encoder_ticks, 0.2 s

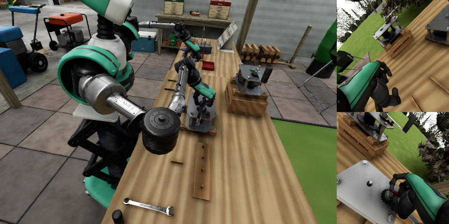R joints 86 42 -78 125 49 -94 82, 459 -71 991, 0 0 -100, 100 -8 0, 0, tips 9 37 106, 28 58 109, 6 44 71, -10 42 64, -22 40 57. L joints 77 97 -65 118 94 -57 1, 445 375 1023, 0 0 -100, -94 34 0, 21, tips 17 -22 107, 17 -72 108, 6 -44 74, -10 -40 66, -22 -39 59. Torso joints 259. Base. Camera 283 -702 1447, 2 78 -62, 100 1 5
3022,2525,1160,3465,2605,974,2980,0,9,37,106,28,58,109,6,44,71,-10,42,64,-22,40,57,2926,3155,1304,3385,3119,1402,2059,21,17,-22,107,17,-72,108,6,-44,74,-10,-40,66,-22,-39,59,259,0,0,2048

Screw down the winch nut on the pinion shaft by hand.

3021,2525,1160,3466,2605,974,2981,0,13,39,105,25,53,106,6,44,71,-10,42,63,-21,40,57,2926,3156,1304,3386,3119,1403,2058,21,17,-22,107,16,-72,108,6,-44,74,-10,-40,66,-21,-39,59,259,0,0,2048
